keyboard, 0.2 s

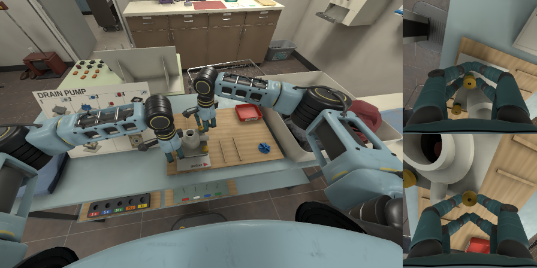R 16 465 373, 0 100 0, -47 0 88, 20, tips 19 -18 130, 19 17 131, -19 5 126, -19 -5 126. L -106 464 237, 0 100 0, -47 0 88, 0, tips 19 8 126, 19 -2 124, -19 -18 131, -19 17 131. Base. Head -9 54. Camera 583, 0 82 58, 100 0 0

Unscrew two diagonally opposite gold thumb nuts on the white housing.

R> a6 w5 q26 x15 L> d6 s5 q26
